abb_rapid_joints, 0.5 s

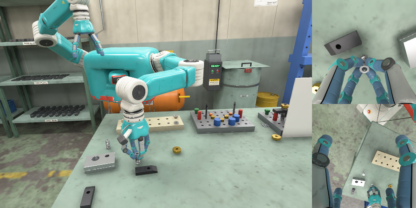R joints 121 21 -53 73 113 -115 -1, 353 39 322, 0 0 -100, 0 100 0, 126, tips 0 -73 123, 72 0 123, 0 72 123, -72 0 123. L joints 79 59 -67 71 -89 91 -11, 570 355 35, 0 0 -100, 78 -63 0, 10, tips 0 12 123, 11 0 123, 0 -11 124, -12 0 123. Torso joints 359. Base. Camera 1004 600 395, -87 -35 -36, -36 93 -4
T_ROB_R: MoveAbsJ [121.1,20.6,-52.8,72.9,112.7,-114.8,-1.0], vmax, fine, tool0;
T_ROB_R: g_MoveTo 126.1;
T_ROB_R: Set_thumb [0.0,-72.5,123.2];
T_ROB_R: Set_index [72.4,0.0,123.3];
T_ROB_R: Set_middle [0.0,72.4,123.3];
T_ROB_R: Set_ring [-72.4,0.0,123.3];
T_ROB_L: MoveAbsJ [78.6,58.7,-66.5,71.1,-89.5,90.9,-10.5], vmax, fine, tool0;
T_ROB_L: g_MoveTo 9.9;
T_ROB_L: Set_thumb [0.0,12.0,123.0];
T_ROB_L: Set_index [11.0,0.0,122.5];
T_ROB_L: Set_middle [0.0,-11.3,123.6];
T_ROB_L: Set_ring [-12.4,0.0,123.4];
Set_torso [358.9];
Set_base [0.0,0.0,0.0];

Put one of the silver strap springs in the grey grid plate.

T_ROB_R: MoveAbsJ [121.1,20.6,-52.8,73.0,112.7,-114.8,-1.0], vmax, fine, tool0;
T_ROB_L: MoveAbsJ [81.5,59.5,-65.7,70.8,-88.2,94.2,-10.6], vmax, fine, tool0;
T_ROB_L: g_MoveTo 0.0;
T_ROB_L: Set_thumb [0.0,1.5,117.4];
T_ROB_L: Set_index [-2.2,0.0,115.4];
T_ROB_L: Set_middle [0.0,5.0,114.8];
T_ROB_L: Set_ring [2.9,0.0,115.1];
